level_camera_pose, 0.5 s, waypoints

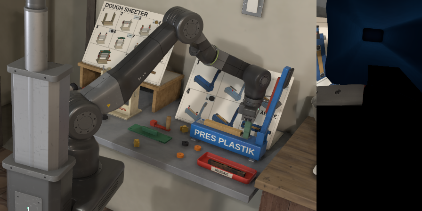R 409 786 1590, 0 100 0, -35 0 -94, 25. Base. Camera 866, 4 40 91, 100 -10 0
R602696647500600500465500406025 B500500500

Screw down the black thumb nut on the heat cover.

R602696647500600500410500457040
